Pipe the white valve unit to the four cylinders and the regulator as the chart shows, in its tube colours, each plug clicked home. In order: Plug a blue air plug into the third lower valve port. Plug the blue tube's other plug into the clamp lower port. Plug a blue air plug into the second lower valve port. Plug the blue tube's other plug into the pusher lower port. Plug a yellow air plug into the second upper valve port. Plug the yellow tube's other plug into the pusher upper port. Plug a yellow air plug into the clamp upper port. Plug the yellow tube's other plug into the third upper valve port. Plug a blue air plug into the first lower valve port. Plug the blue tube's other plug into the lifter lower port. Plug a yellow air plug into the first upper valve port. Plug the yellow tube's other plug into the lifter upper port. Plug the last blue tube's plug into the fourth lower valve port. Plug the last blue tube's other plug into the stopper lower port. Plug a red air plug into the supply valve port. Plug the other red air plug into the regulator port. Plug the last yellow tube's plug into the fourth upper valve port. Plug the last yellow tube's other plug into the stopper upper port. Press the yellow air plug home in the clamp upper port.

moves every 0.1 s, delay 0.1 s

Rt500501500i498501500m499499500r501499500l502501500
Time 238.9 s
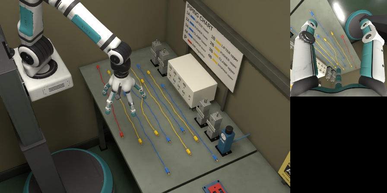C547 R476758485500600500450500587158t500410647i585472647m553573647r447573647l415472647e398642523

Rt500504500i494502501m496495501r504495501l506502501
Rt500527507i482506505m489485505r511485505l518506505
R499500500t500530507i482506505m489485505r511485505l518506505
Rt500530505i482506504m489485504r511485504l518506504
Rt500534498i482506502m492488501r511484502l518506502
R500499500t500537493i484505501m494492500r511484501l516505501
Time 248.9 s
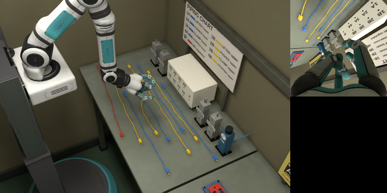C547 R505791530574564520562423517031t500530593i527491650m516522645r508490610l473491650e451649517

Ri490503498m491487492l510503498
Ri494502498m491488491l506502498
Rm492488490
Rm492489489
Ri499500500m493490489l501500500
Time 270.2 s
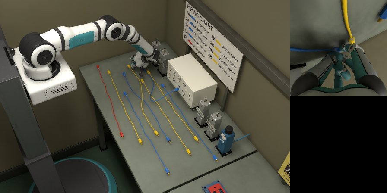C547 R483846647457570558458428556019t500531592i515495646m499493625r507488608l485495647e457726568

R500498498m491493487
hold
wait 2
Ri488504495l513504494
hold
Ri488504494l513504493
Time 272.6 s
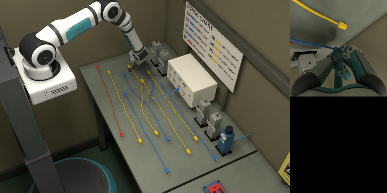C547 R484834645489572569488430571019t500531591i510499645m498492625r507488608l491499645e455699570

R502491494499519500500
R503492494499519500500
R503493494499520500500
R503492494499520500500
R503493493499520500500
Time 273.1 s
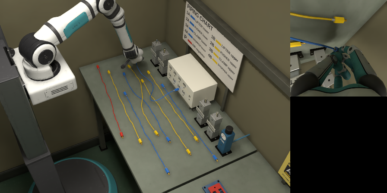C547 R486831642514572568514431571020t500531592i510499645m498492625r507488608l491499645e450691572

R504494494499520500500
R506495495499520500500
R507495496499520500500
R507495495499520500500
R507496496500520500500
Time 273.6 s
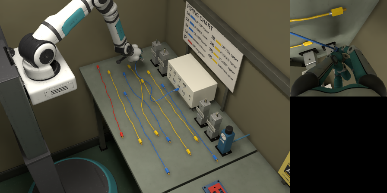C547 R490828640536574557539433563020t500531591i510499645m498492625r507488608l491499645e444686576

R507497497500520500500
R508498499499520500500
R509498500499519501500
R510499501500519501500
R511500501500518500500
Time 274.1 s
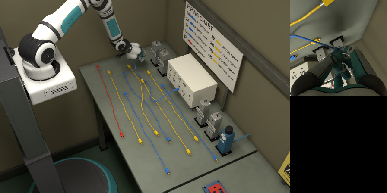C547 R494827639553575540559434546019t500531591i510499645m498492625r507488608l491499645e438686581

R513501502499513500500
R515501504499507500500
R510501502500503500500
R504499500
hold
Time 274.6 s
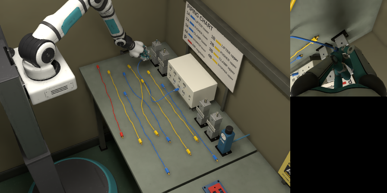C547 R501828641559575529567434534020t500531592i510499645m498492625r507488608l491499645e437691583

hold
R501505502500501502500
R502512505499502504500
R503517506498502505500
R504516506498502504500
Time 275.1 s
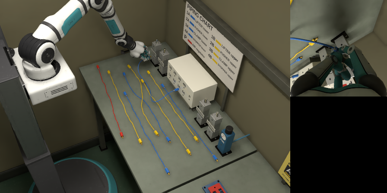C547 R502831642558577527570436533019t500531591i510499645m498492625r507488608l491499645e438693583

R506511504
R507506503
R507502502
R506500501
R505497501
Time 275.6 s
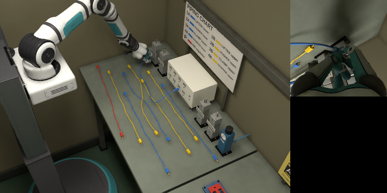C547 R505837645555580525573440533020t500531592i510499645m498492625r507488608l491499645e439701584

R505496501
R506496501
R506496502
R504497501
hold
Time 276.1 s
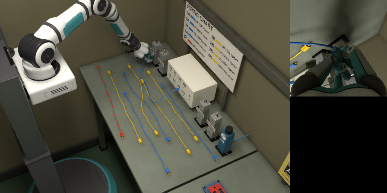C547 R507836646555580525573440533020t500531591i510497645m498492625r507488608l491497645e440701584

R502498500501500500500
hold
hold
Ri504499499l497499499
Ri507498500l493498500
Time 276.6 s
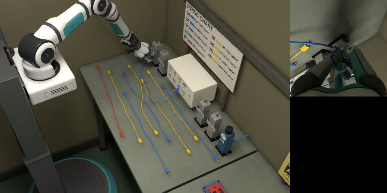C547 R507836646554580525573440533020t500531592i510496645m498492625r507488608l490496645e440701583

Ri508498500l492498500
Ri507498501l492498501
Ri502500501l498500501
R499498498500500500500i499501501l501501501
Ri498501501l502501501
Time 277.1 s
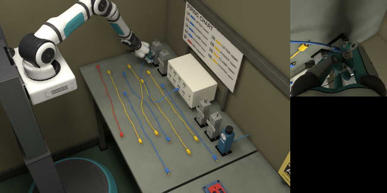C547 R508836646555580525573440533020t500531591i518494646m498492625r507488608l482494645e440701583

Ri498501501l502501501
hold
hold
R495499496501500498500
R491500494501500497500
R489500493502499496500
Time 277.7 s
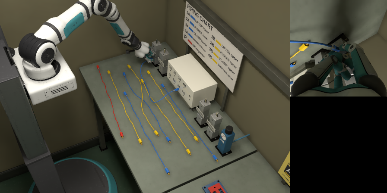C547 R508836646556579525572439532020t500531591i516495647m498492625r507488608l485495646e440701583

R490499494502499495500
R490500494502499495500
R490501494503499495500
R492504495503499495500
R496506497502499496500
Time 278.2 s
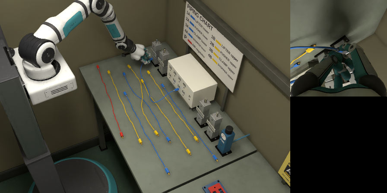C547 R502836643561573529566432531020t500531592i516495647m498492625r507488608l485495646e438700585

R498505498
hold
hold
hold
Ri492502499l508502499
hold
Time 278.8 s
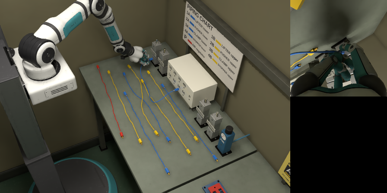C547 R501838643564571531564429531020t500531591i516495647m498492625r507488608l485495646e437702586

Ri492502499l507502499
Ri497501500l503501500
hold
hold
Rm491493487
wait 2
R505498501r505496486
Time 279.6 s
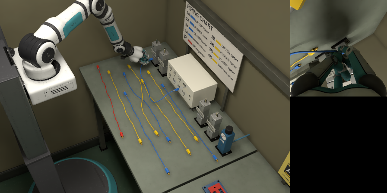C547 R501838643564571531564429531020t500531591i509497647m498492625r507488608l491497647e437702586

R510498503
R510498503
R509496504i498504499l502503499
R510496504i497508498l502507499
R511496505i496513497l503512498
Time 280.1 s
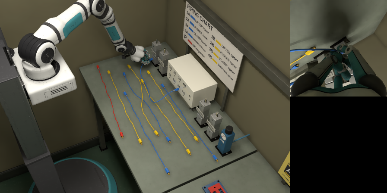C547 R503838644563571530564430531020t500531592i509493647m498492625r507487608l491493647e438703585

R512495505i495515496l504515497
R513494506l506515496
R514493506i493515495l507515495
R511493505
R508495503
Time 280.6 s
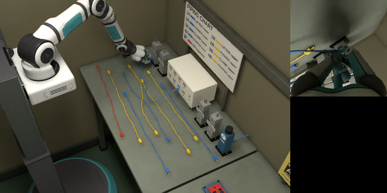C547 R504838644562572530565431532020t500531591i509496648m498492625r507488608l492496648e438703585

R504497501
R504497501
R505496502i498500498l500500498
Ri498498498l497497500
Ri499498498l496496500
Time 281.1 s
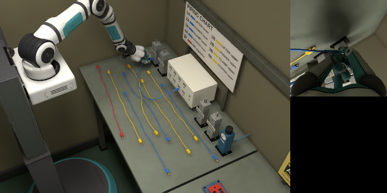C547 R503838644563572530565430531021t500531592i509498648m497491625r507487608l492498648e438702585

Ri506498500l493497501
Ri508500501l492500501
Ri511503502l491502501
Ri511507502l498502500
Ri504507501l503501500
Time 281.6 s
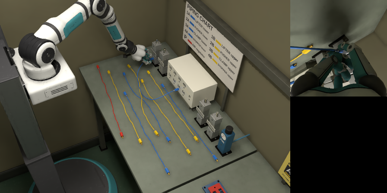C547 R505837645563571531564430531020t500531591i516492648m497491625r507488608l484493648e438703585

Ri497501499l504501499
Ri494498499l502501499
Ri495497498
Rl499500499
hold
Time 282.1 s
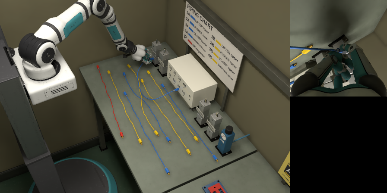C547 R505837645564571531564429531020t500531591i516495647m497491625r507487608l486495647e438703585

hold
R494491493
R490483486500499500500
R493478477500494500500
R499479470500488499500
R505484467501484500500
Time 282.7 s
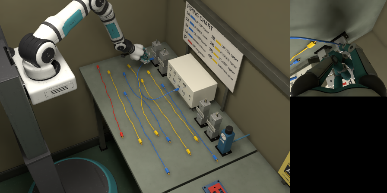C547 R502832640562571533563429533021t500531592i515495647m497491625r507487608l485495646e439695583

R508488468501482500500
R510491469500481500500
R511493470500481500500
R513495469501481500500r505496486
R514496469501481500500
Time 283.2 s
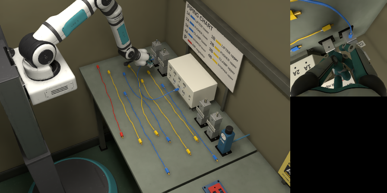C547 R506826624549570551549429551020t500531591i515495647m497491625r507487608l485495646e451685569

R515498469501480500500
R516500470500480500500
R516502470500481500500
R516503471501481500500
R515505471501480500500
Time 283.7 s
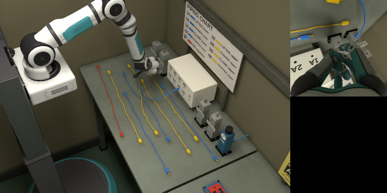C547 R514825609529570565528429564021t500531592i515495647m497491625r507487608l485495646e464686551

R516507471500481500500
R517512470500483500500
R517518470500487500500
R512521476500492500500
R506520486
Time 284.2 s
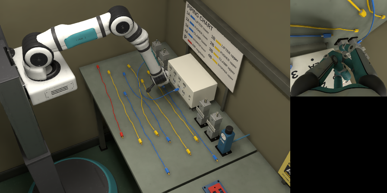C547 R523831594508569572508428569020t500531591i515495647m497491625r507487608l485495646e473697536

R502512495
R500504498
hold
hold
hold
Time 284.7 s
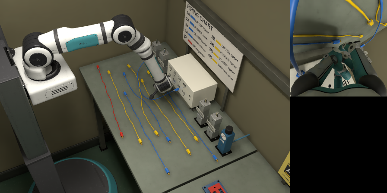C547 R524837590505569572506428569021t500531592i515495647m497491625r507487608l485495646e475703533

hold
R499499501
hold
hold
hold
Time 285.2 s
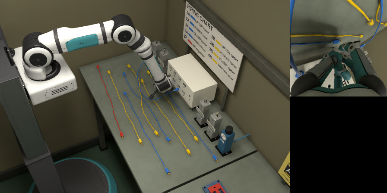C547 R524837591506569572506428569021t500531591i515495647m497491625r507487608l485495646e475703534

R500502506
R501506512
R502512514
R501517511
R500516505
R499512501
